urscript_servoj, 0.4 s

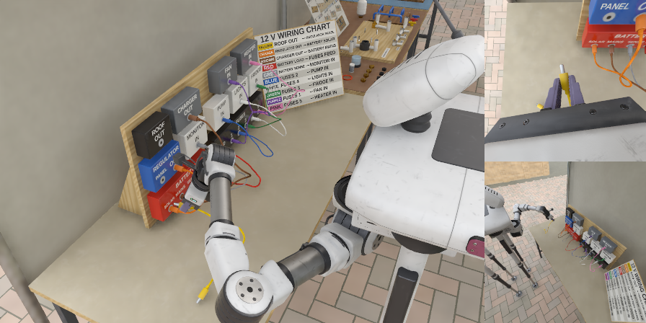R joints -74 97 71 130 100 84 108, 698 56 225, 52 4 -85, 22 -97 9, 16. Torso joints 659. Base. Camera 116 751 1051, 39 -69 -61, -88 -46 -4
servoj([-1.2920, 1.7006, 1.2442, 2.2746, 1.7478, 1.4733, 1.8804])
rq_move(219)
set_torso([0.659])
set_base([0.000, 0.000, 0.0000])

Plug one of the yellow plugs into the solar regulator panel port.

servoj([-1.1978, 1.6852, 1.2793, 2.2296, 1.7342, 1.4361, 1.9179])
rq_move(254)
set_base([0.000, 0.000, -0.0001])
